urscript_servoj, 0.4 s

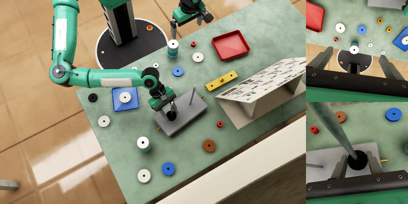R joints 73 33 -77 92 -138 67 -126, 763 -137 90, 66 9 -74, 14 -99 0, 46. L joints 101 23 -73 95 -77 110 -105, 548 62 324, 0 0 -100, 0 -100 0, 110. Torso joints 504. Base. Camera 1042 -342 1155, -33 15 -93, 51 86 -5
servoj([1.2699, 0.5817, -1.3357, 1.6083, -2.4012, 1.1735, -2.1933]) # right
rq_move(149) # right
servoj([1.7661, 0.4087, -1.2697, 1.6543, -1.3501, 1.9271, -1.8290]) # left
rq_move(0) # left
set_torso([0.504])
set_base([0.000, 0.000, 0.0000])

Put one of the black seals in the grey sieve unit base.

servoj([1.2333, 0.5772, -1.3537, 1.5900, -2.4404, 1.1319, -2.1781]) # right
rq_move(172) # right
set_base([0.000, 0.000, 0.0001])
